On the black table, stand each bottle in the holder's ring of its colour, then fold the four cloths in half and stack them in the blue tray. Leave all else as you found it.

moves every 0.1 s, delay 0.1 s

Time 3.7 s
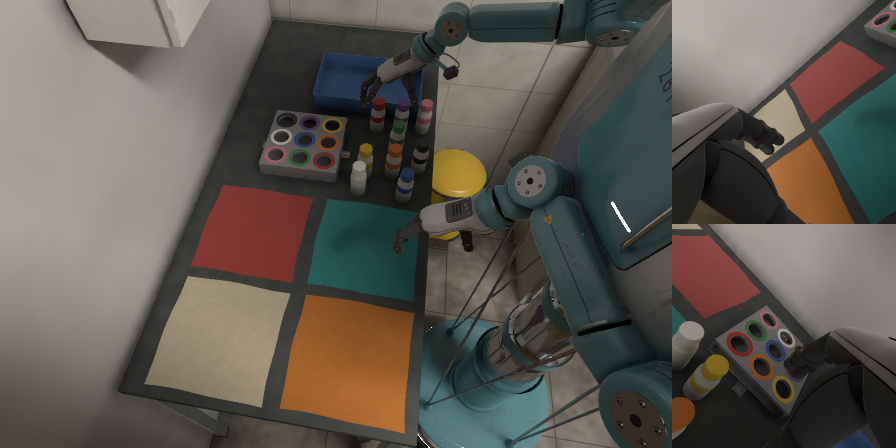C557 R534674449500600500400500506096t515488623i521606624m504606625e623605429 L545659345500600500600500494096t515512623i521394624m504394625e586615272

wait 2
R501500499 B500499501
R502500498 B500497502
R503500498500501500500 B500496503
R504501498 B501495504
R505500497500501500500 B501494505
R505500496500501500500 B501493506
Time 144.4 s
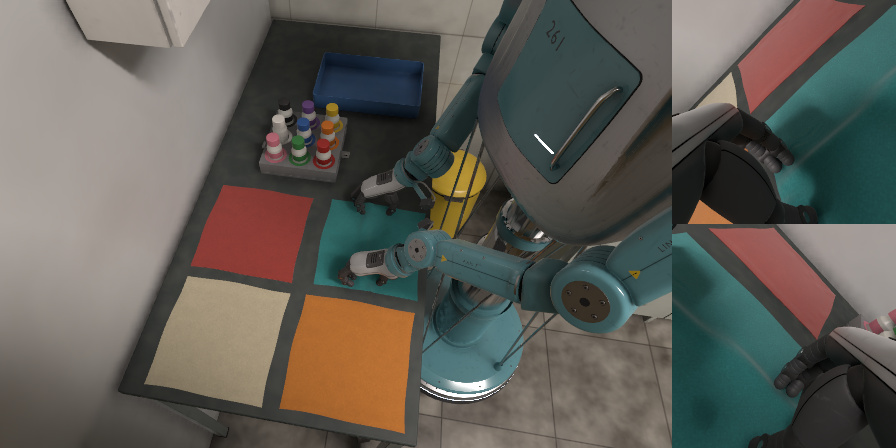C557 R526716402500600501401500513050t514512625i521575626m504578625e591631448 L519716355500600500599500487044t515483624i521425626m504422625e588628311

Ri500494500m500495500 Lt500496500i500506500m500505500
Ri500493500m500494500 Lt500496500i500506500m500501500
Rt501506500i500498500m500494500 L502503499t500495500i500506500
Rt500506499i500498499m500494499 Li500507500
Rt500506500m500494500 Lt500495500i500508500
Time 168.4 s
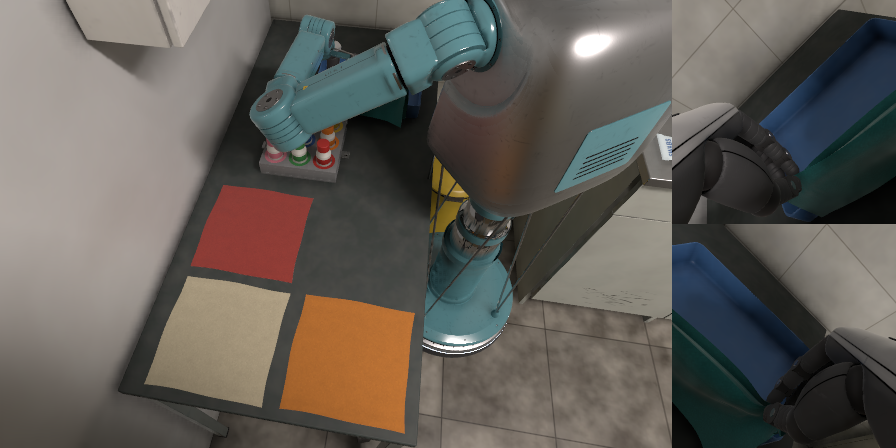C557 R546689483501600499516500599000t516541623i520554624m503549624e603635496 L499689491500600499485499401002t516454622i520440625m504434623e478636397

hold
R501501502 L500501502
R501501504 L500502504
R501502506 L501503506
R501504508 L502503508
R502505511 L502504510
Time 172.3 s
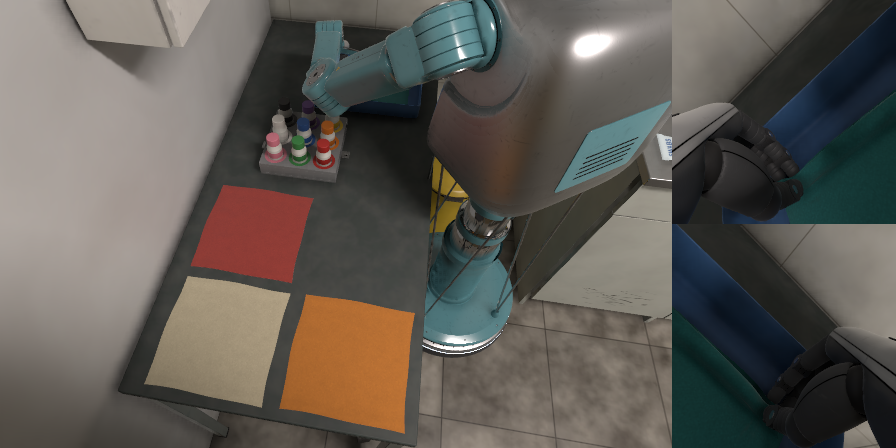C557 R552714521501600499516501599007t516536623i521560625m504557624e618645501 L505714529500600500485500401012t515462623i521438624m504432625e499651435

Rt500492501i500506500m500508501 Lt500509501
hold
hold
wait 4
R500498500 L500498500
R500494500 L500494500
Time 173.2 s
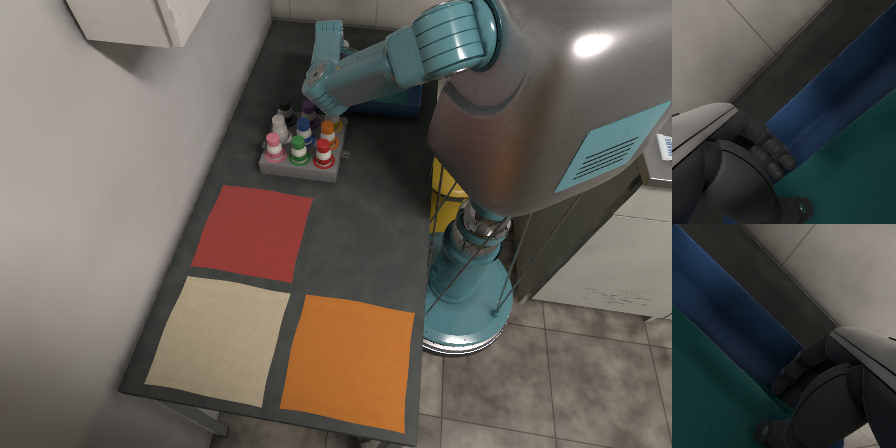C557 R552714521501600499516500599029t515525625i521569625m504568626e618645501 L505714529500600500485500401029t515475624i521431625m504432625e499651435

R500489500 L500489500
R500483500 L500483500
R500478499 L500478499
R500474496 L499474496
R499473491 L498472491
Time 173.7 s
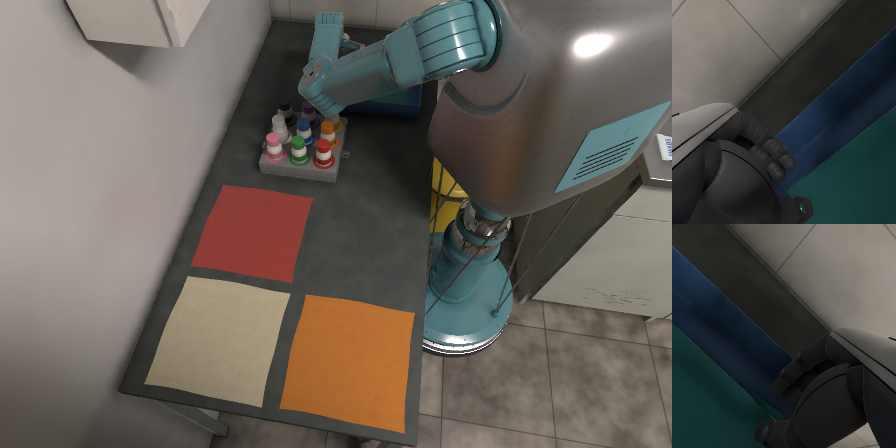C557 R552707521500600500516500599029t515525625i521569625m504568626e619643504 L505707529500600500485500401029t515475624i521431625m504432625e497650434

R497473487e496490505 L497473487
R496475483 L497475483
R496477481 L497477481
R497478479 L497478479
R497478479e490489500 L496478479
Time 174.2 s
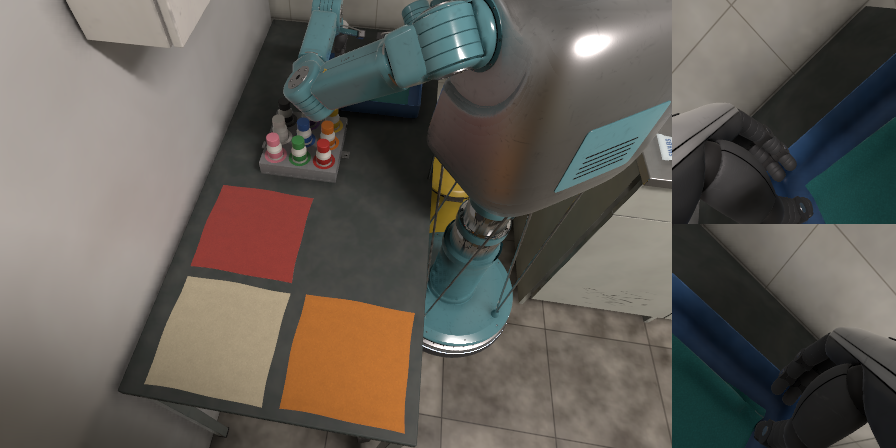C557 R551694514500600500516500599029t515525625i521569625m504568626e617639506 L504693522500600500485500401029t515475624i521431625m504432625e490646427

R496480480e488485502 L497480481
R496482483e489486501 L497482483
R498486487e491488501 L498487487
R498490491e494489501 L498490491
R499494495e496493501 L499494495
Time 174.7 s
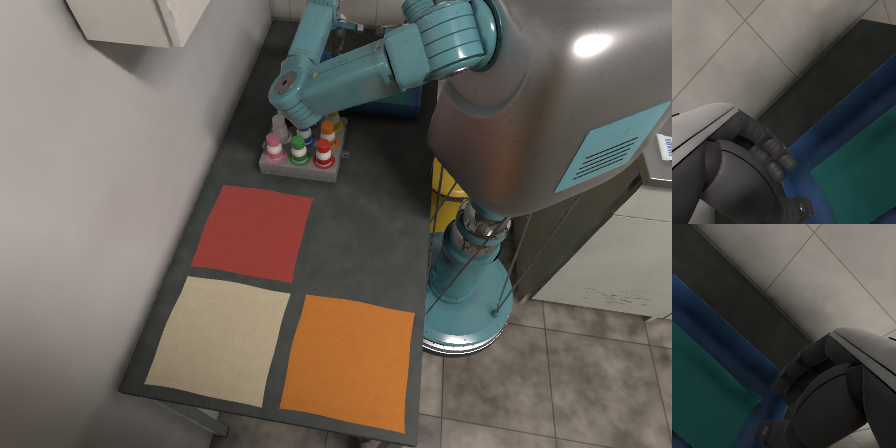C557 R549684504500600500516500599029t515525625i521569625m504568626e613633506 L503684512500600500485500401029t515475624i521431625m504432625e484642418

L499497498
hold
hold
B500500503
B499501511
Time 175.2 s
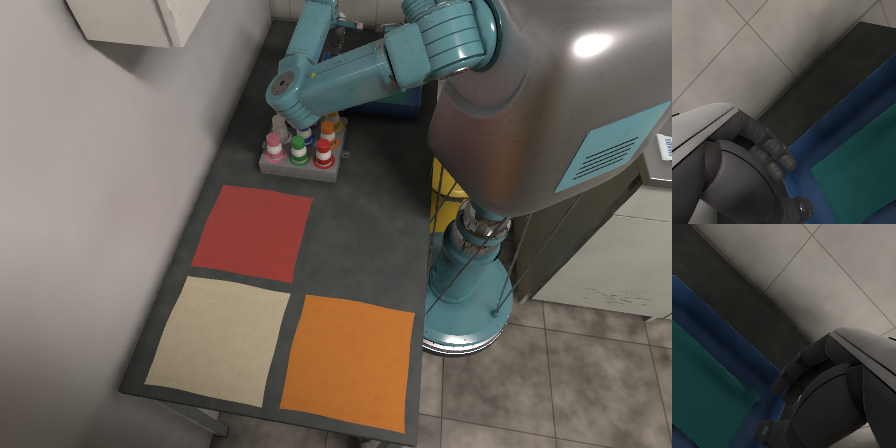C557 R549682503501600499516500599029t515525625i521569625m504568626e611631506 L502682511500600500485500401029t515475624i521431625m504432625e483642417

B497502523
R500500499 B496503535
B496504546
B495505555
B494506563
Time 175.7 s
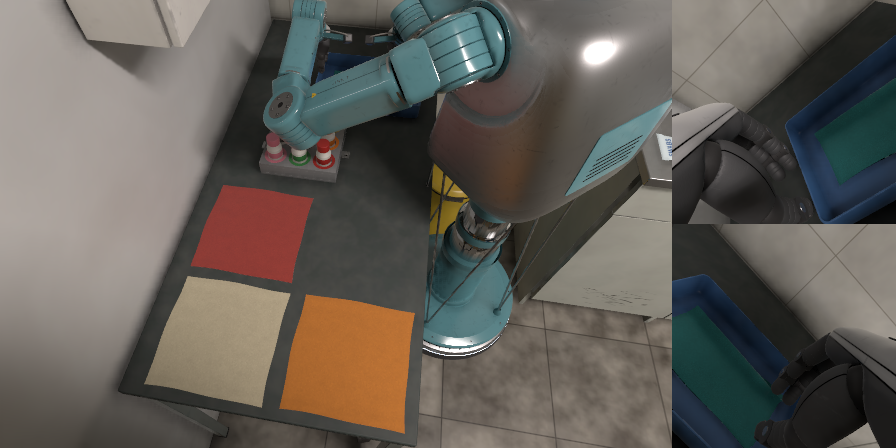C557 R538682493501600499504500600029t515525625i521569625m504568626e602631505 L491682495500600500497500400029t515475624i521431625m504432625e483642403

B493507569
B492507573
B492506576
B492506577
B492507575
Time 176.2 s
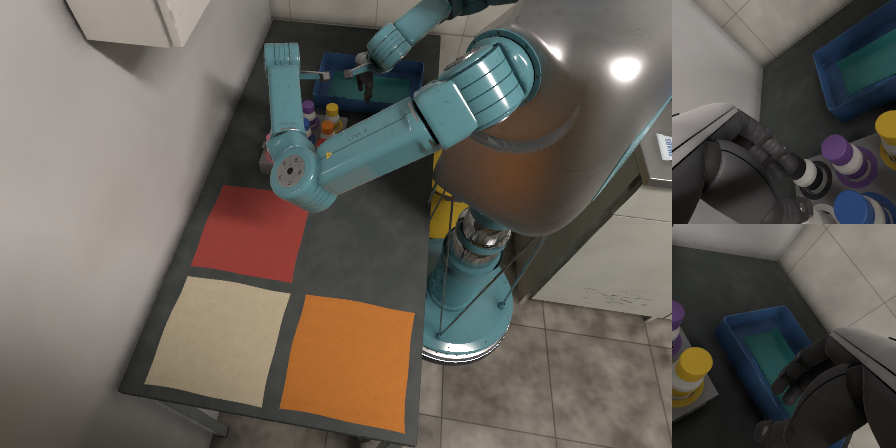C557 R518682467501600500476500597029t515525625i521569625m504568626e577631496 L472682456500600500524500403029t515475624i521431625m504432625e490642366

B492507572
B493506567
B494505560
B495504551
B496503541
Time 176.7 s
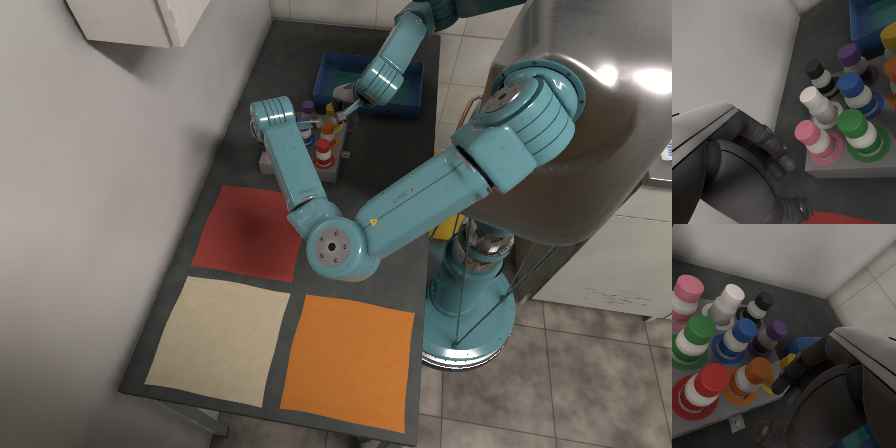C557 R507682438501600500452500588029t515525625i521569625m504568626e556631481 L466682416500600500548500412029t515475624i521431625m504432625e506642333

B497503530
B498502518
B500501508
B500501507
B500502517
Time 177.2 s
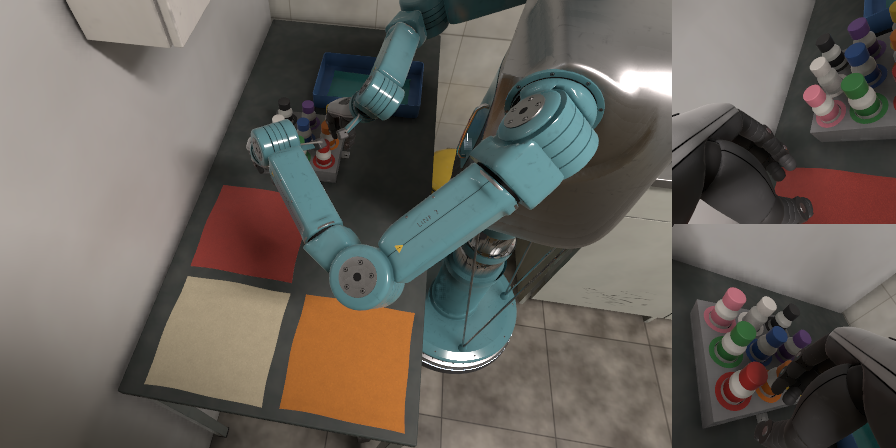C557 R505682429501600500445500584029t515525625i521569625m504568626e549631474 L466682403500600500555500417029t515475624i521431625m504432625e514642321

B499504530
B499506542
B499507551
B499508560
B499508567
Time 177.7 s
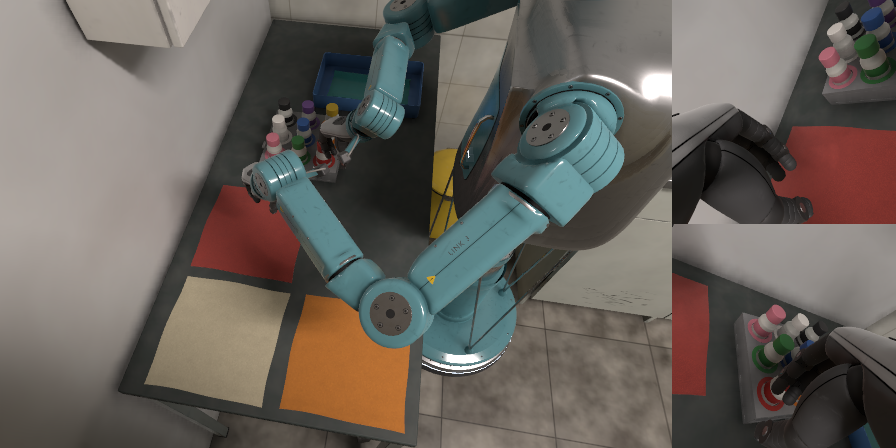C557 R502682411501600500434501575029t515525625i521569625m504568626e540631464 L466682380500600500567500426029t515475624i521431625m504432625e524642308

B499509572
B498510575
B498511576
B498510576
B498509573
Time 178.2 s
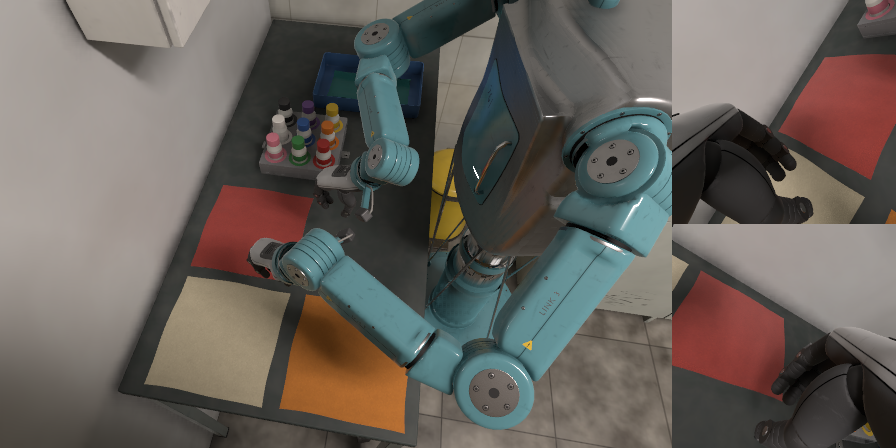C557 R502682377501600500416500554029t515525625i521569625m504568626e525631439 L477682337500600500585500447029t515475624i521431625m504432625e552642285

B499509569
B499508562
B499507554
B499506545
B499505535
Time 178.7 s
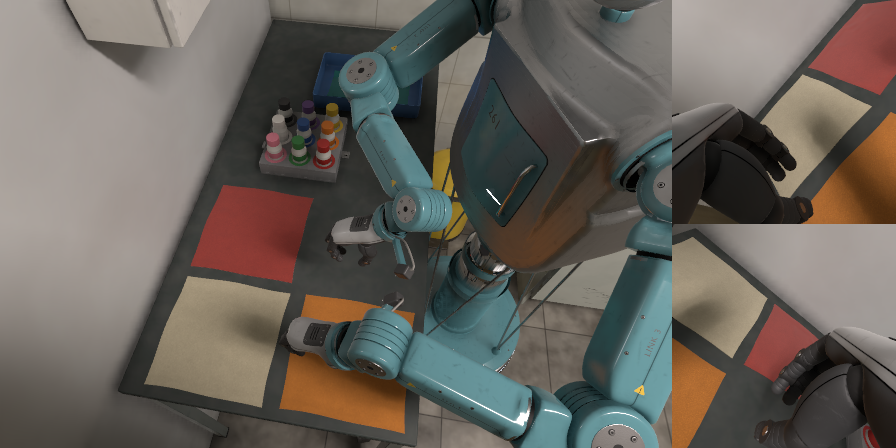C557 R511682349501600501405500532029t515525625i521569625m504568626e518631413 L495682304500600500595500469029t515475624i521431625m504432625e582642271

B500503523
B500501511
hold
hold
hold
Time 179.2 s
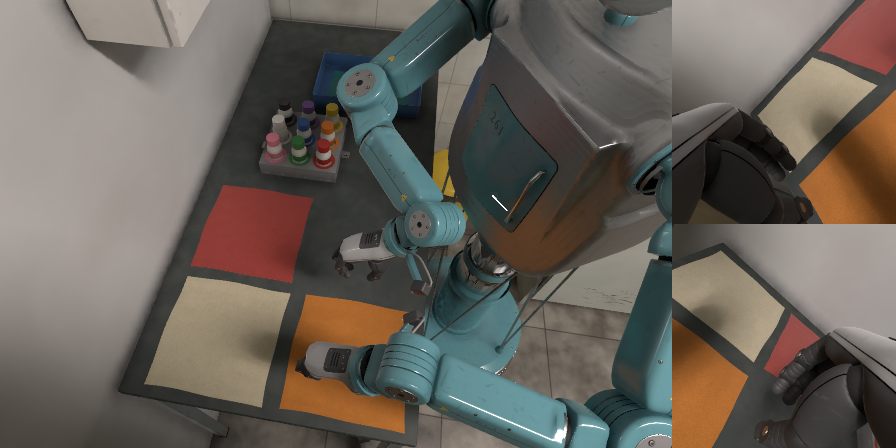C557 R513682343501600501404500526029t515525625i521569625m504568626e517631405 L501682297500600500597500474029t515475624i521431625m504432625e592642268

hold
R500503499t500497500i500503500m500503500 L501503499t500503500i500497500m500496500
R500507498500499500500t500491500i500509500m500509500 L502506498t500509500i500491500m500490500
R500512497t500489500i500511500m500511500 L503512496500499500500t500511500i500489500m500488500
R500516496500499500500 L503516494500498500500
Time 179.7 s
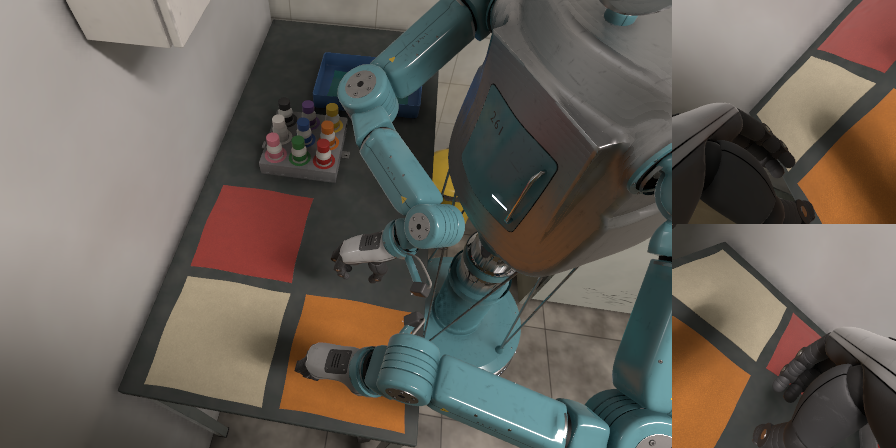C557 R514684342501600501403501526039t515520625i521574625m504574626e517632405 L501684297500600500597500475040t515480624i521426625m504425625e592642268

R500520494500498500500 L505521492500498500500
R501524493500497500500 L505524492500498500500
R501525493 L506525492500498500500
R501525493499498501500 L506525492500498500500
R500525494499497501500e512516499 L505526491500497500500
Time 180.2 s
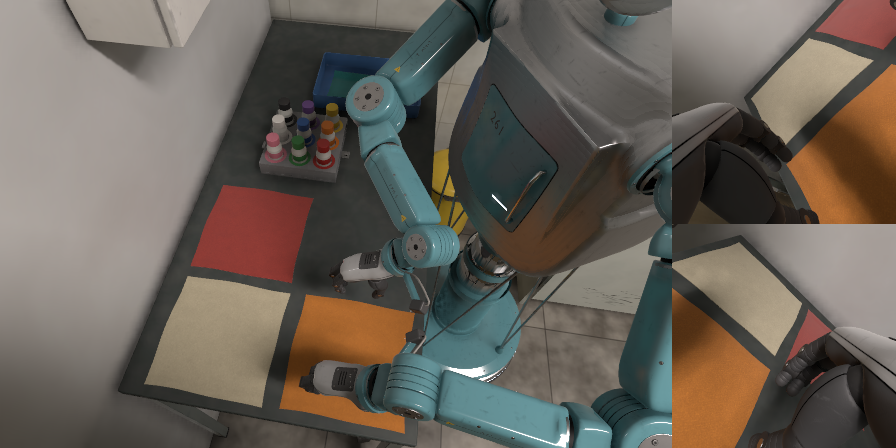C557 R514696339501600501403501522051t515514625i521580625m504580626e521636403 L504695293500600500598500478052t515486624i521420625m504419625e596645269

R500526495499497500500e514520501 L504526493
R500526496499497500500e515520501 L504526495500498500500
R500525497e515518501 L503526496500498500500
R501523498e515516500 L502523498
R501520499500499500500e511511500 L501520499
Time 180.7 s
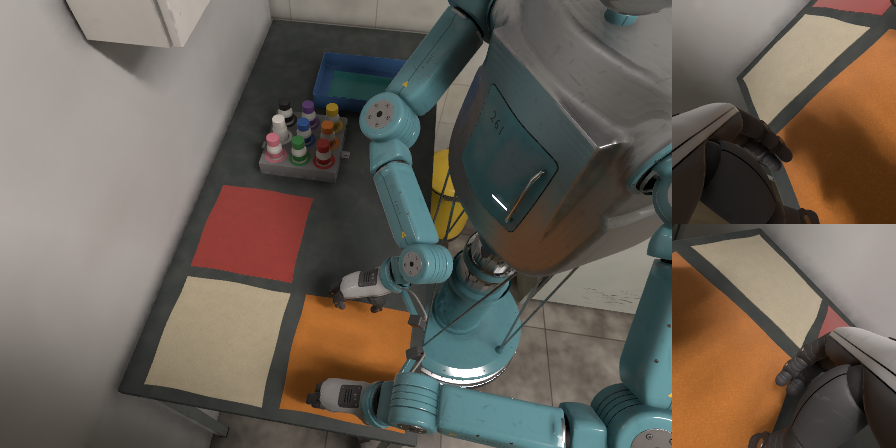C557 R514709337500600500402500518051t515514625i521580625m504580626e528645403 L505709290500600500598500482052t515486624i521420625m504419625e599648271

R500515500 L500515499
R500509500 L500510500
R500504500
L500501500
hold
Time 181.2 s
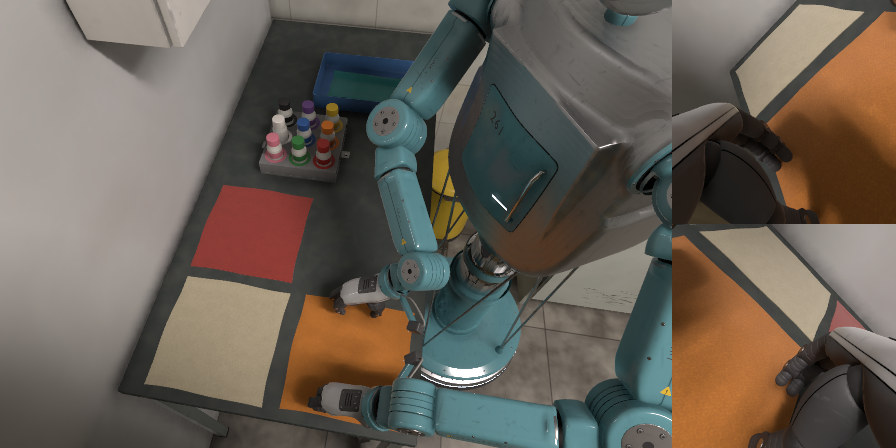C557 R514715336500600500402500517051t515514625i521580625m504580626e532648403 L506715289500600500598500482052t515486624i521420625m504419625e598651273

hold
L500500500500499500500
R500503500 L500502500
R500506500 L500504501499499500500
R500507499 L500504501
R500506499 L500503501
R500505500
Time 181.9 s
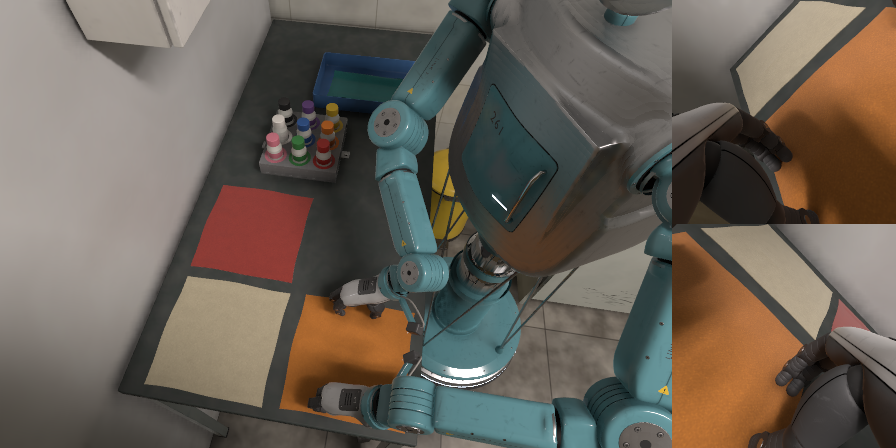C557 R514716336500600500402500517051t515514625i521580625m504580625e532649402 L506716290500600499599500483052t515486624i521420625m504419625e598651274

R501506500m500501500
R500505500 L499502499
R501504501
R500503501
Rm501501501 L500502500
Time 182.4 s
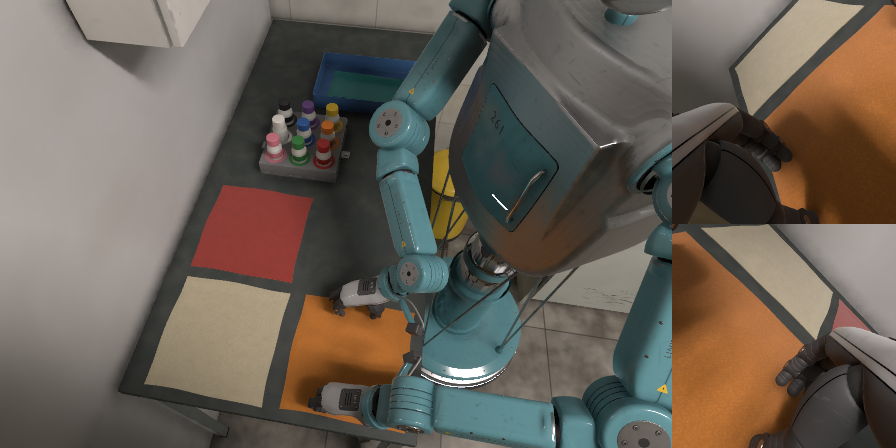C557 R514716336500600500402500517051t515514624i521580625m504580625e533649402 L506716290500600499599500483052t515486624i521420625m504419625e598652274

hold
Rt500499500
Lm499500501
hold
Rm501502501
L500502499500500500500
hold
Ri501501501
Rt500505500i500495500m500496500 Lt500495500i500505500m500505500
R501504500m500495500 L500503499
Ri500495500m500495500 L500503499500500500500t500495500i500505500m500505500
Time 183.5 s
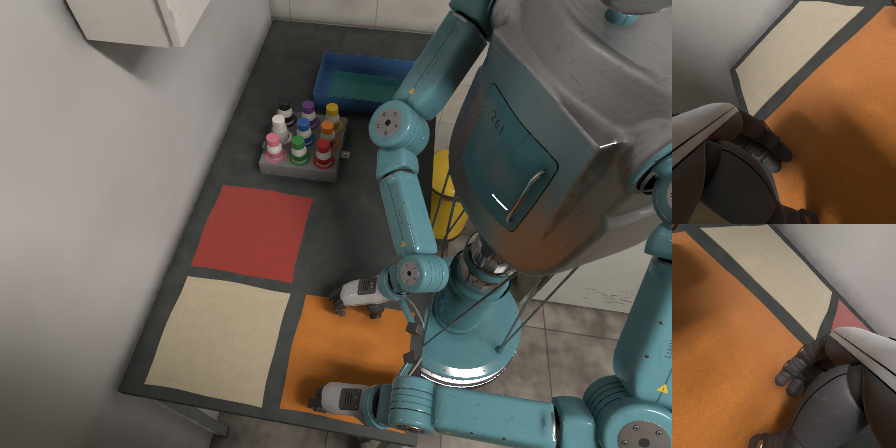C557 R514716336500600500402500518051t515513624i521579626m504579625e533649402 L505716290499600499599501483050t515486624i521421625m504421625e598652274

Rt500505500i500495500m500498500 L501503499t500495500i500505500m500505500
Rt500505500i500495500m500499500 Li500505500m500505500
R500503500t500505500i500495500 Lt500495500i500505500m500506500
Rt500505500i500495500m500499500 Lt500495500i500505500m500506500
R500504501t500506500i500495500m500499500 Lt500494500i500505500m500506500
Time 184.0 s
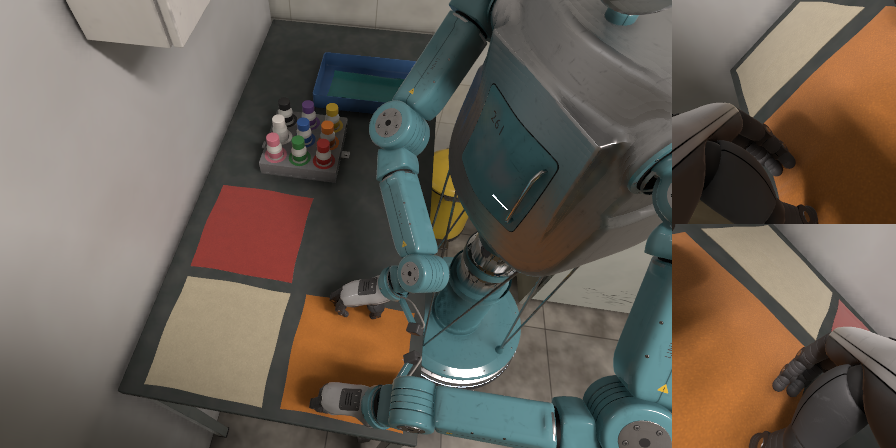C557 R514716336500600500401500517046t515515625i521572625m504579625e533649402 L505716290499600499599501483041t515483625i521429625m504425626e598652274

Ri500494500 L501503499t500494499i500505500m500506499
Rt500502500i500493500 Lt500493499i500505500m500507499
Rt500504499i500496499m500498500 Li500505500m500506499
R501504500t501509498i500493498m500496499 L500502500t500499500i500505500m500505500
Rt501512498i500491497m500495499 Li500506500m500505500
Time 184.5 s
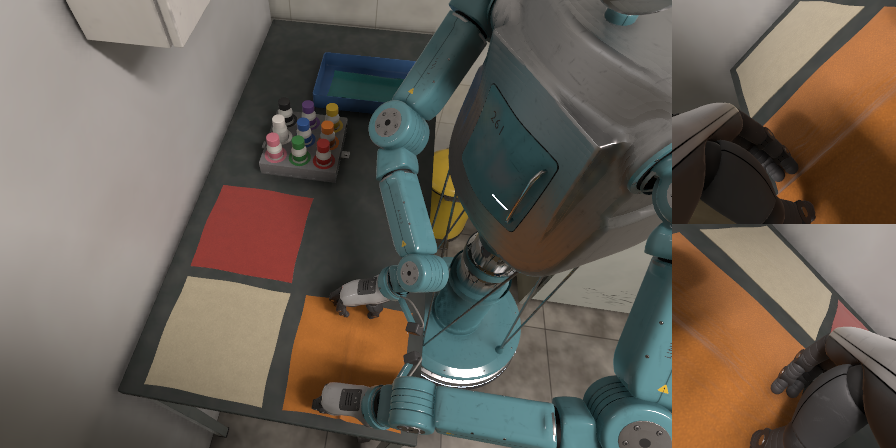C557 R513716336499600500402499517041t515517625i521569626m504578625e533649402 L505716290499600499599501483028t515477624i521436626m504433625e598652274

Rt501511498 Li500507499m500505500
Ri500493499 Li500508499m500505500
Rt500506499i500497500m500497500 Li500508499m500505500
Ri500497500m500496500 L501503500m500505500
Rt500503500m500496500 Li500506500m500505500
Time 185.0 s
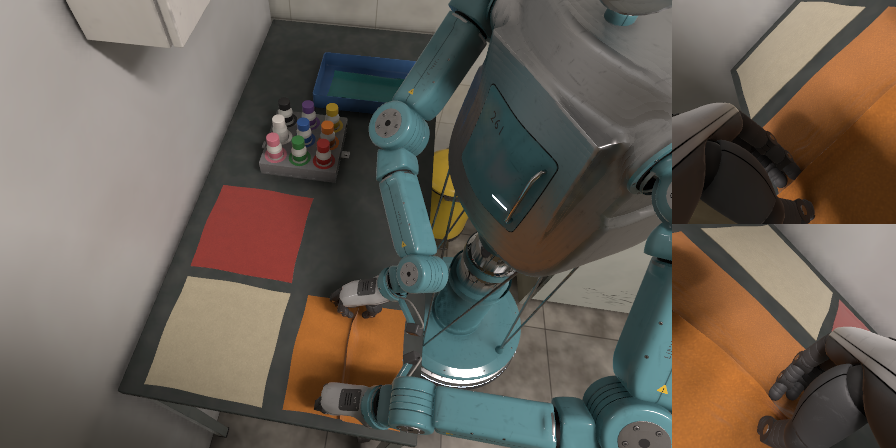C557 R513717336500600500401500517023t516530622i521560624m504575624e533649402 L505716290499600500599501483021t515478624i521443626m504440625e598652274

Ri500497500m500495500 Li500507500m500506500
Rt500503500 Li500508499m500506500
R500500500500500500500t499496502i500503502m500501501 L500500500500500500500i500507498m500506500
Rt499498502i500499502 Lt500495499m500502499
Rt499500501i500498501 Lt500492499i500503499m500501499
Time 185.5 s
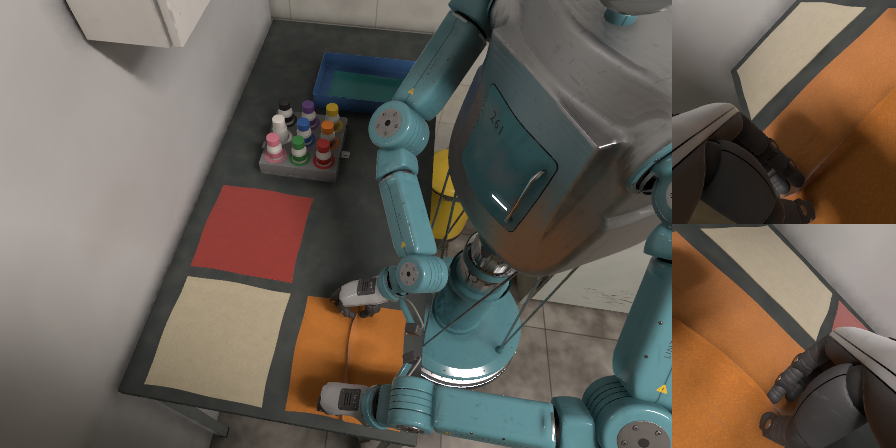C557 R513717336499600500401499517018t516532623i521558624m504573625e533649402 L505716290499600500599501483014t515478625i521452625m504447626e598652274

Rt500503501i500495500
Rt500504500i500493499 Lt500495500i500502499m500501500
Rt500504500i500493499 Lt500496499i500502499m500502499
Rt500505500i500493499 Lt500492499i499504499m500503499
Rt500505500i500495499 Lt501490498i499506498m501504499
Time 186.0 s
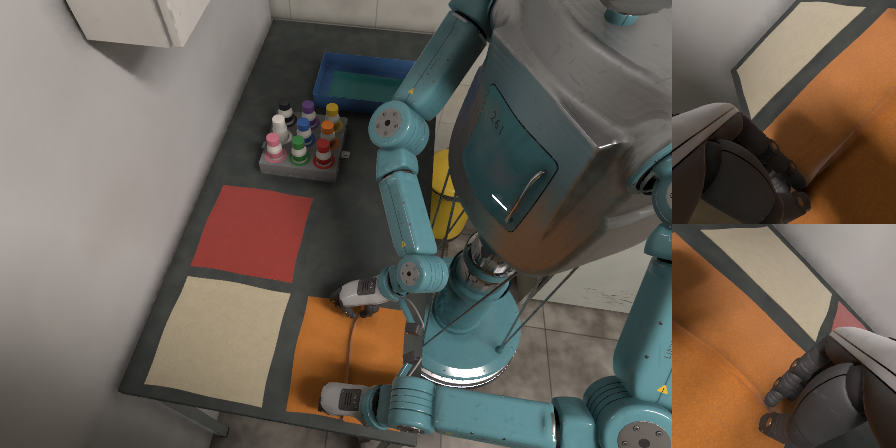C557 R513716336499600500401499517015t515533625i521552625m504575626e533649402 L505716290499600500599501483003t515470624i521455624m504449625e598652274

Rt500506500i500495499 Lt501485496i498510496m501505498
R499503500t500507499 L500502500t502481494i499511495m501506498
Rt501507498i499496499m500497500 Lm500506498
Rt502515495i498491497m500494499 Lt502484494
Rt503522491i498486494m500491498 L499502499t503483494
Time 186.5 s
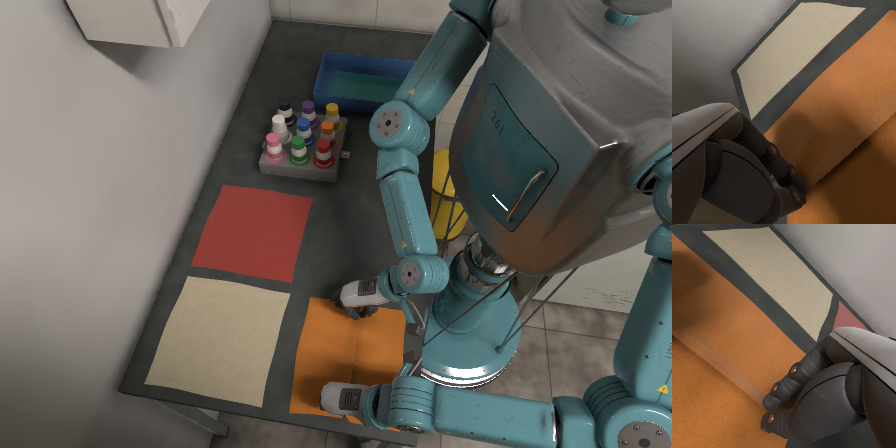C557 R514716336499600500401499517011t514535625i522549625m504574626e533649402 L505716290499600500599501483000t514465623i520460622m505453624e598652274

R499503502t504524491i498486494
R500504502 Lm501505497
Ri500485493 Lm501506497
Rt504519492m501498499
L500502499
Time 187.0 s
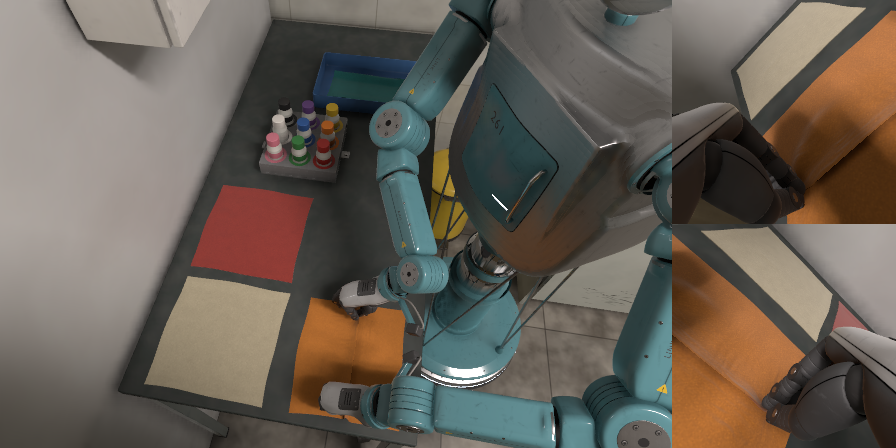C557 R513716336499600500401499517000t513542623i523548625m504565624e533649402 L505716290499600500599501483000t512466623i519460622m505453625e598652274

hold
Rm500499500
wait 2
R500501502 L500499499
R500498502 L500497499
R500494501 L500493499
R500490501 L500489499
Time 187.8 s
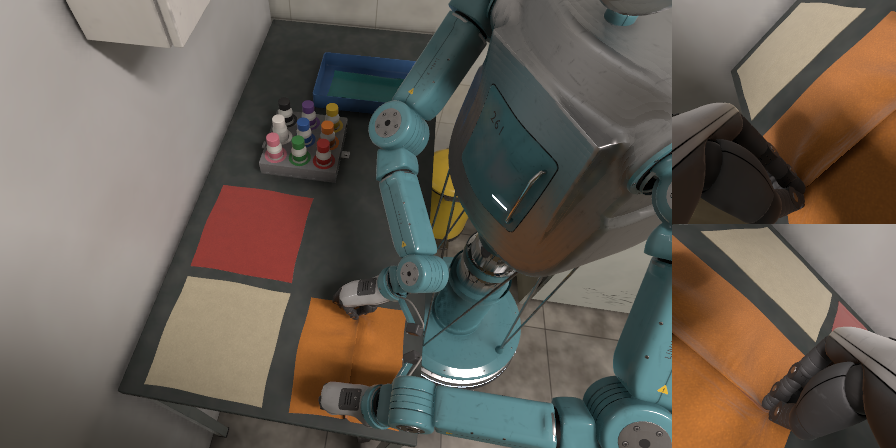C557 R513716336499600500401499517000t512546622i522548625m505564623e533649402 L505716290499600500599501483000t512466623i519460622m505454625e599652274

R500488501t504509496 L500486499
R500487500 L500486500
R500501500t503490505i500506502m500502502 L500501500
Rt504493505i500505502m500499502
hold
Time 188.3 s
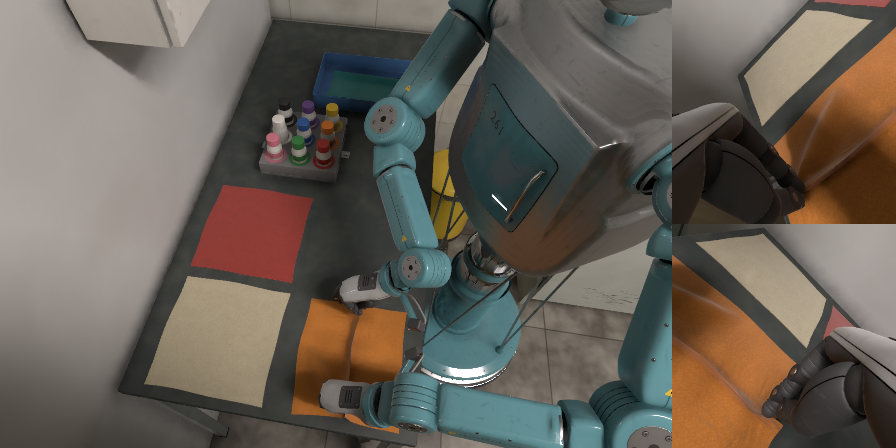C557 R513712336499600500401499517000t511550620i521542622m505564624e531648403 L505711289499600499599501483000t512466623i519460622m505454625e599650272

Rt505498502m500496500
Rt505499502m500495500
Rt505498502
R500496500i500504502m500495500
R500491500m500494499
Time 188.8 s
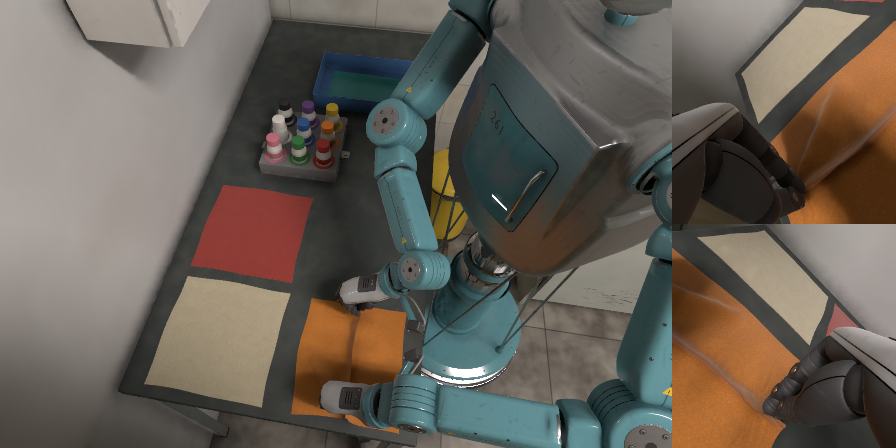C557 R513713336499600500401499517000t510549623i521546624m504561626e531648403 L505712290499600500599501483000t512466623i519460622m505454625e599651273

R500491500m500494499
Rm500493499
Rm500493499
Rt505495501m500493499
Ri500503501m500498499
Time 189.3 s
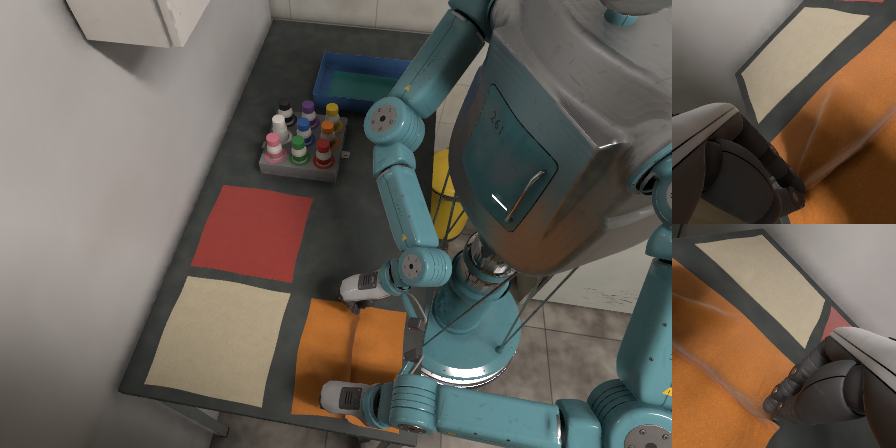C557 R513710336499600500401499517000t510548624i521547625m504557627e530648403 L505712290499600500599501483000t512466623i519460622m505454625e599651273

Rm500498498
Rt506507497i500498499m500495497
Rt507514494i499493496m500493496
Ri499494497
Rt506509497i500498499m501495497
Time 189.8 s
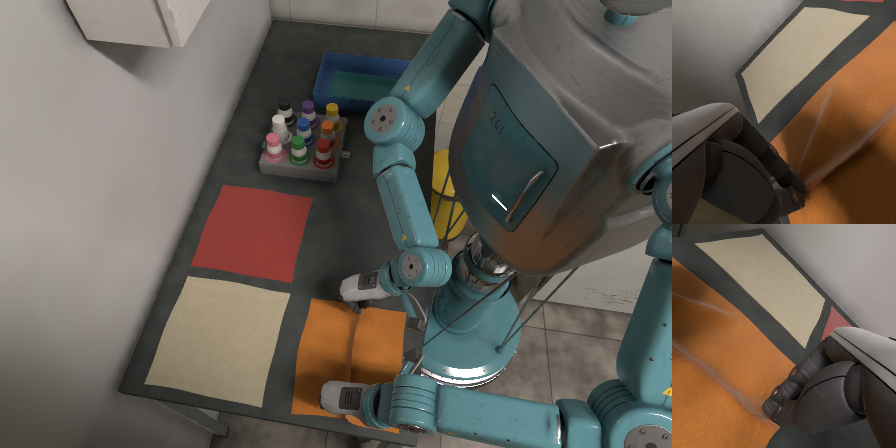C557 R513710336499600500401499517000t510547623i520544623m504556626e530648403 L505712290499600500599501483000t512466623i519460622m505454625e599651273

Rt506496500i501510502m501504499
Rt505480502i501523503m500515500
Rt504470502i502528502m500520500
Rt505473502i501525501
Ri500515499
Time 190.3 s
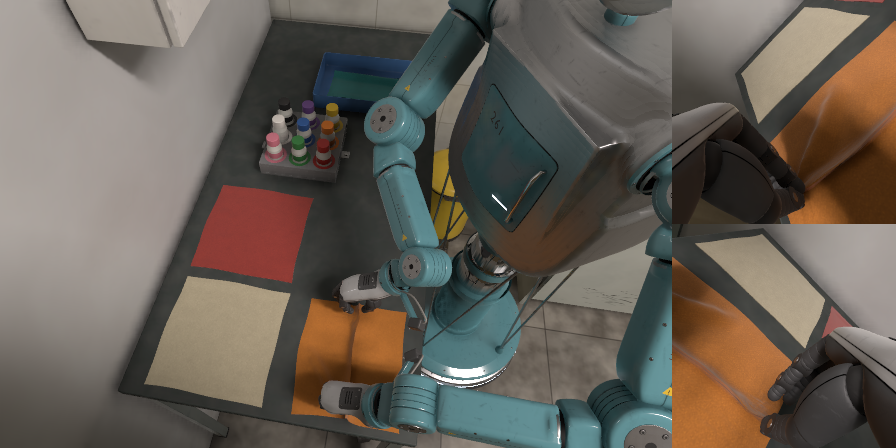C557 R513710336499600500401499517028t514526625i521566626m504572626e530648403 L505712290499600500599501483000t512466623i519460622m505454625e599651273

Rt501495500m500502500
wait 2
Ri500501500
hold
R501501500
R501503501
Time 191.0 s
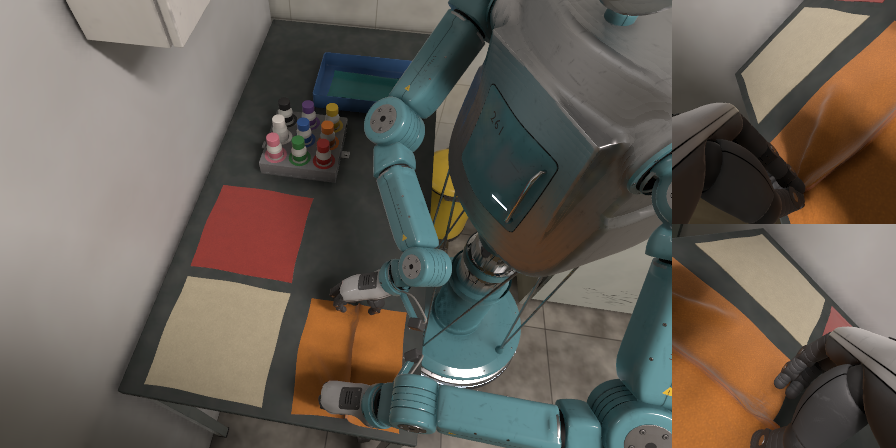C557 R513710336499600500401499517044t515517625i521576625m504576625e530648403 L505712290499600500599501483000t512466623i519460622m505454625e599651273

R502505501501500500500
R501506501502500499500
R501507500
R501507500
R501507500501500500500
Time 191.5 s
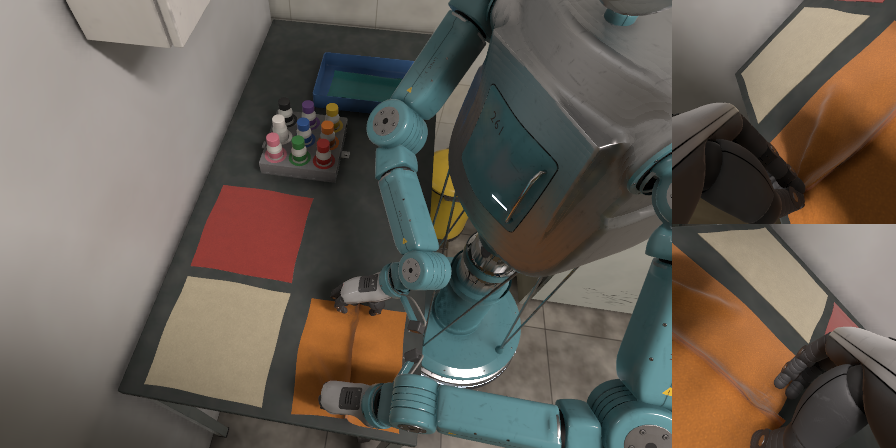C557 R514713337500600502401500517044t515517625i521576625m504576625e532648403 L505713290499600500599501483000t512466623i519460622m505454625e599651273

R500506500
R500505499501500499500
hold
R500501500
hold
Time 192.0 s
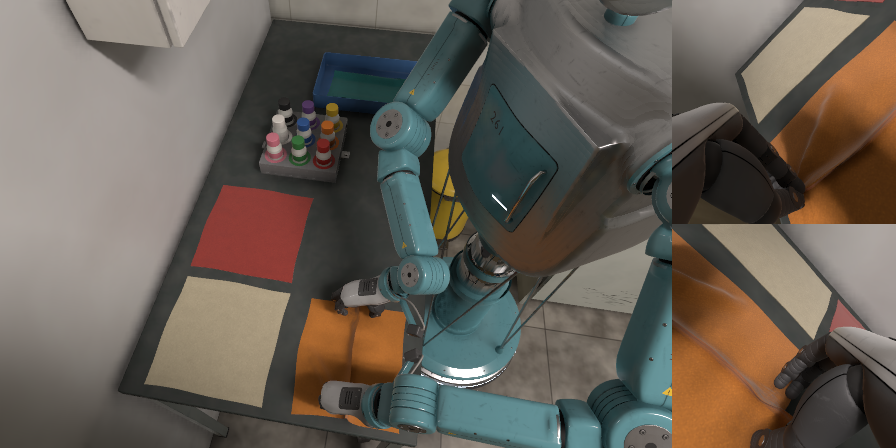C557 R514715336501600503401501517044t515517625i521576625m504576625e533649401 L505712290499600500599501483000t512466623i519460622m505454625e599651273

hold
R500501500t500502500i500499500m500498500
Rt500506500i500495500m500495500
R500501500m500495500
Rt500505500i500496500m500495500
Rt500504500i500496500m500495500
Rt500504500i500496500m500495500
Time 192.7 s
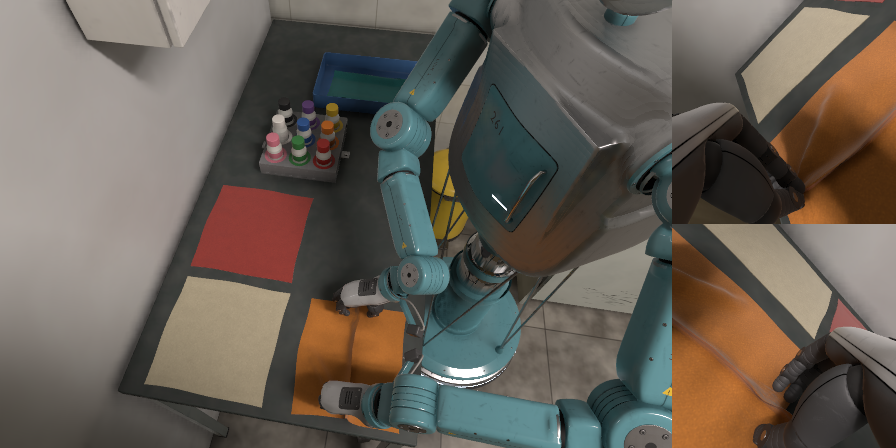C557 R514716337501600503402501517034t515523625i521571625m504571625e534649401 L505713290499600500599501483000t512466623i519460622m505454625e599651273

Rt500505500i500496500m500495500
Rt500505500i500496500m500495500
Rt500505500i500496500m500495500
Rt500505500i500496500m500495500
Rt500505500i500496500m500495500
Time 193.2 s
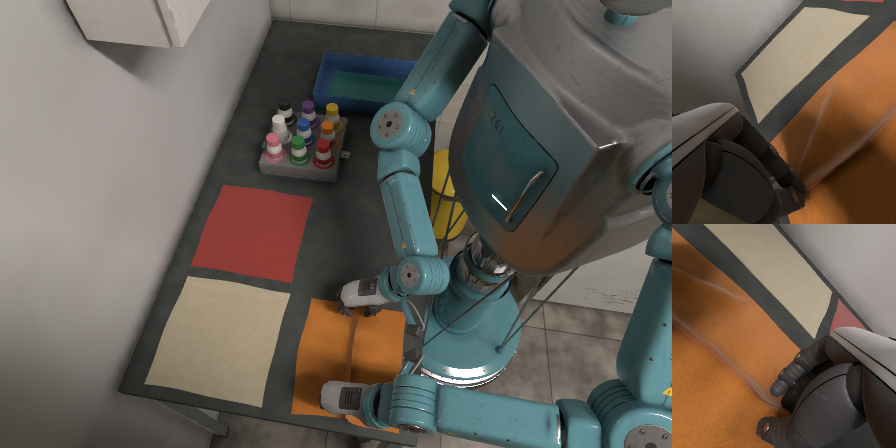C557 R514716337501600503401501517020t515529625i521565625m504563626e534649401 L505713290499600500599501483000t512466623i519460622m505454625e599651273

Rt500505500i500496500m500494500
Rt500505500i500496500m500494500
Rt500505500i500495500m500494500
Rt499505500i500495500m500494500
Rt499505500i500495500m500494500
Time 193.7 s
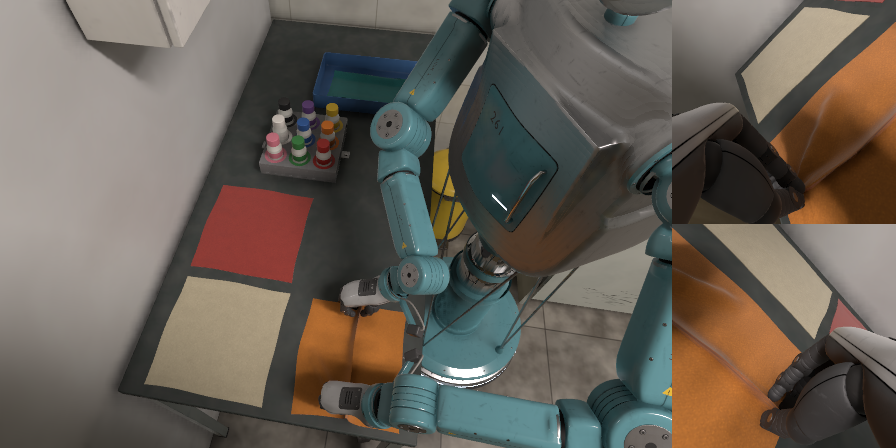C557 R514716337501600503401501517005t516537625i521559625m504555626e534649401 L505713290499600500599501483000t512466623i519460622m505454625e599651273

Rt500506500i500495500m500494499
Rt500508499i500494500m500494499
Rt500505499i500493499
Rt500503498i500492498m500497498
Rt500510497m501494497
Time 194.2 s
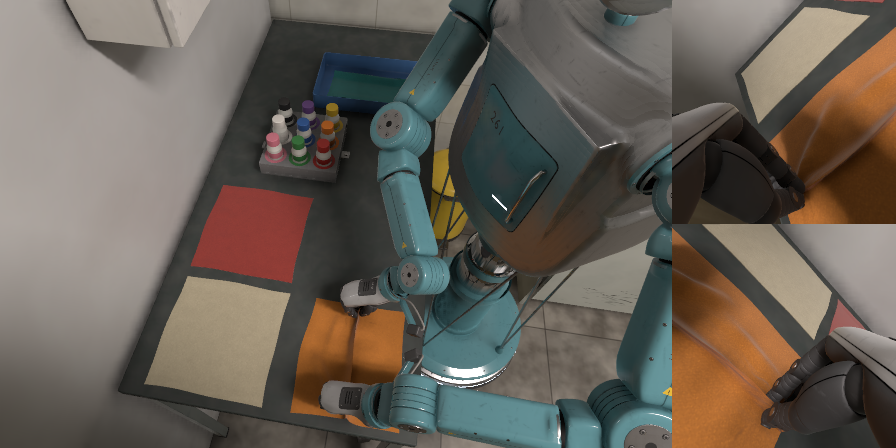C557 R514716336501600503401500517000t515538626i521554627m504551627e533649401 L505712290499600500599501483000t512466623i519460622m505454625e599651273

Rt501519494i499490496m501492496
Rt502527490i498486494m501489495
Rt502528489i498485493m501489494
hold
hold
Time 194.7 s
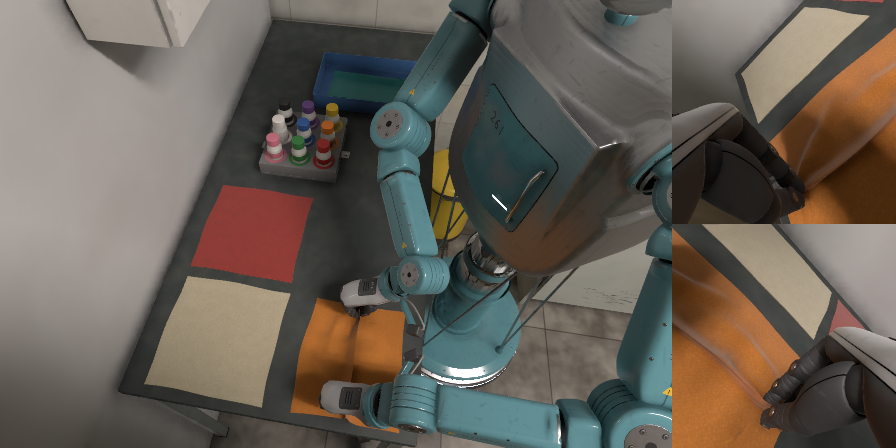C557 R514716336501600503401500517000t516538626i523552626m504551627e533649401 L505712290499600500599501483000t512466623i519460622m505454625e599651273

hold
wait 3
R500499500 L500497500
R500496500 L500495500
R500491501 L500491500
R500487501 L500489500
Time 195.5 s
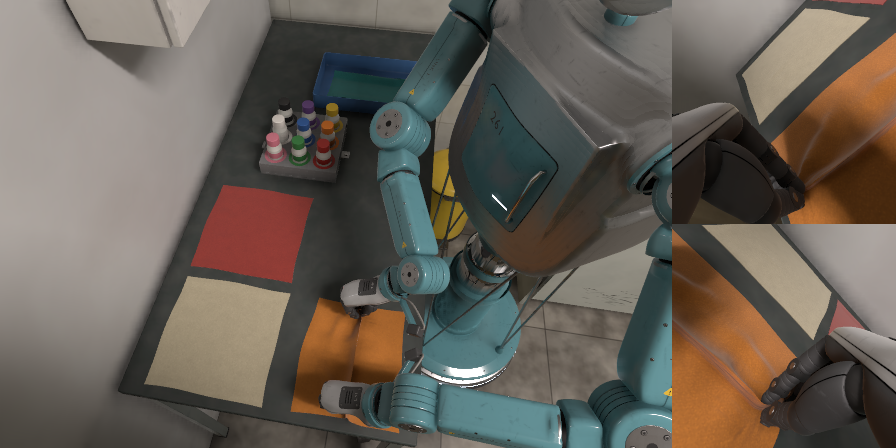C557 R514715336501600503401501517000t516539626i524551626m504550626e533649401 L505711290499600500599501483000t512466623i519460622m505454625e599650272

R500486500 L500487500
R500486500 L500487499
R500486499e493493499 L500487499
R499486500 L500487500
R500489500 L500490500
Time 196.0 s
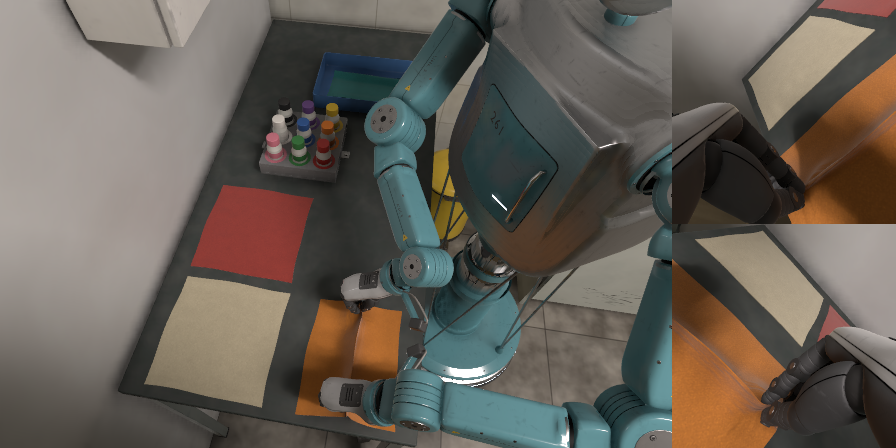C557 R514708337501600503402500517000t516539626i524551625m504550626e530647402 L505705290499600499599501483000t512466623i519460622m505454625e600648271

R500493500 L500493500
R500497500
hold
hold
R500500500 L500500500
R500499500
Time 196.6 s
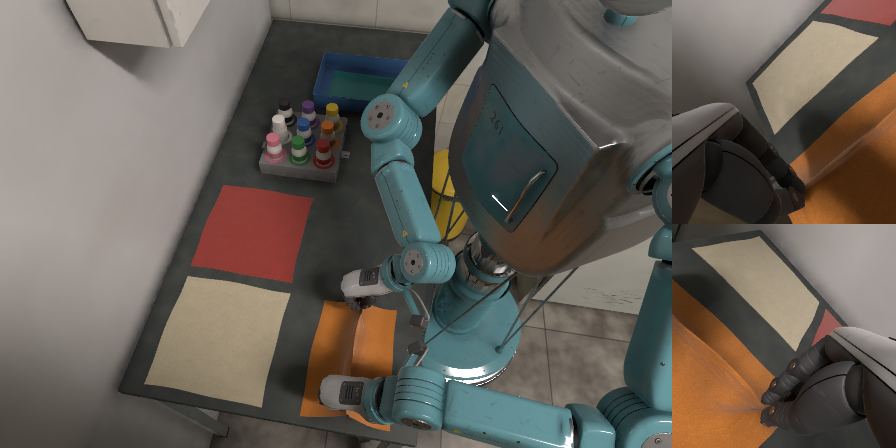C557 R514704337501600503401501517000t516539626i524551625m504550626e529646402 L505702290499600500599501483000t512466623i519460622m505454625e600647270

R500495500e501495499 L500495500e500497501
R500488500e502487500 L500488500e501491503
R500480500e503479500 L500480500e501484504
R500475500e503476500 L500474500e501480504
R500472500e502475500 L500472500e501479503
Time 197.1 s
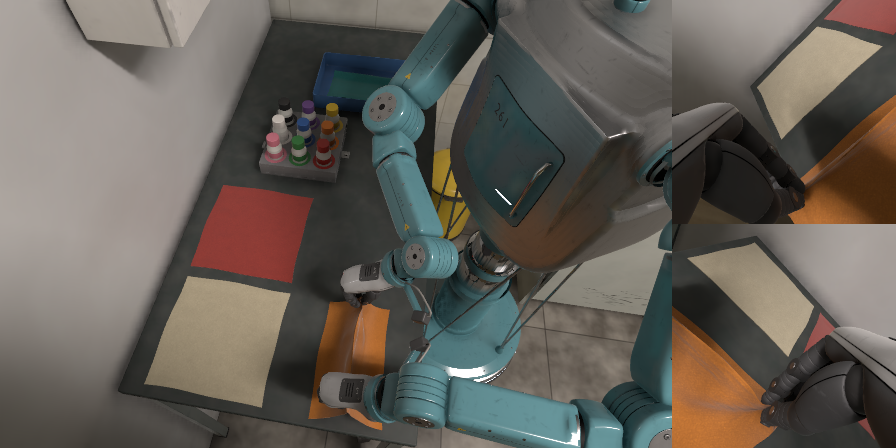C557 R514698336501600503402500517000t516539626i524551625m504550626e529641403 L505696290499600499599501483000t512466623i519460622m505454625e600644271

R500476500e502476500 L500476500e501480503
R500480500e503477500 L500480500e501481504
R501480500e504477500 L500480500e500481504
R501478500e503477500 L500478500e500480503
R500479500e503477500 L500479500e500480503
